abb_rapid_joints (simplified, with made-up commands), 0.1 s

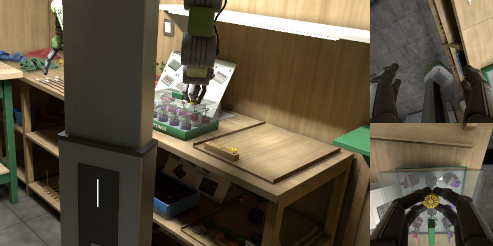R joints -17 -10 55 63 129 136 -14, 482 -76 980, 1 0 -100, -94 35 0, 3, tips 20 -7 145, 18 11 145, -18 13 145, -18 -15 146. L joints 46 -29 81 63 114 155 -163, 333 462 1058, 0 0 -100, 64 -77 0, 126, tips 18 74 147, 18 -74 147, -18 -74 147, -18 74 147. Torso joints 848. Base. Camera -1144 -560 1473, 90 29 -33, 33 -94 8
T_ROB_R: MoveAbsJ [-16.5,-10.3,55.2,62.6,129.1,136.1,-14.0], v10, fine, tool0;
T_ROB_R: g_MoveTo 2.7;
T_ROB_R: Set_thumb [19.7,-7.3,144.7];
T_ROB_R: Set_index [18.4,11.4,145.1];
T_ROB_R: Set_middle [-18.4,12.7,145.3];
T_ROB_R: Set_ring [-18.4,-15.1,145.7];
T_ROB_L: MoveAbsJ [46.3,-29.1,81.3,63.3,113.7,155.3,-162.7], v10, fine, tool0;
T_ROB_L: g_MoveTo 126.1;
T_ROB_L: Set_thumb [18.4,74.0,146.6];
T_ROB_L: Set_index [18.4,-74.1,146.5];
T_ROB_L: Set_middle [-18.4,-74.1,146.5];
T_ROB_L: Set_ring [-18.4,74.1,146.5];
Set_torso [847.5];
Set_base [0.0,0.0,0.0];

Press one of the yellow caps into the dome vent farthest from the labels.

T_ROB_R: MoveAbsJ [-16.6,-10.8,55.3,62.7,128.8,136.4,-14.2], v30, fine, tool0;
T_ROB_R: g_MoveTo 0.0;
T_ROB_R: Set_thumb [17.9,5.1,138.4];
T_ROB_R: Set_index [18.4,-11.3,133.3];
T_ROB_R: Set_middle [-18.4,-10.0,134.4];
T_ROB_R: Set_ring [-18.4,9.9,134.5];
T_ROB_L: MoveAbsJ [46.4,-29.4,81.5,63.4,113.6,155.4,-162.9], v20, fine, tool0;
Set_base [0.1,-0.2,0.0];
